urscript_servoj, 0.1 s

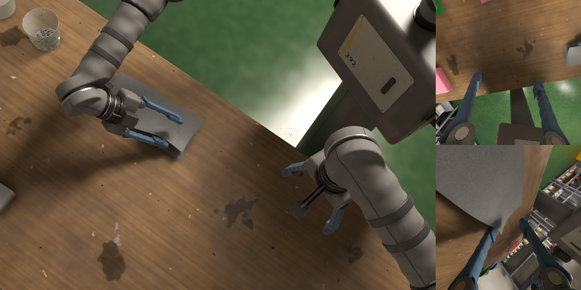R joints 81 30 -97 57 -91 129 59, 509 -166 51, -65 45 -61, -76 -35 55, 55. L joints 102 45 -73 124 -118 135 -146, 379 170 258, 0 0 -100, 3 -100 0, 124. Camera 775 247 1261, -27 -25 -93, -85 52 11
servoj([1.4190, 0.5246, -1.6914, 0.9878, -1.5828, 2.2456, 1.0377]) # right
rq_move(142) # right
servoj([1.7783, 0.7888, -1.2664, 2.1556, -2.0637, 2.3549, -2.5436]) # left
rq_move(0) # left

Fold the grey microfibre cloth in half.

servoj([1.4490, 0.4848, -1.6600, 0.9702, -1.6207, 2.1366, 1.0238]) # right
rq_move(60) # right
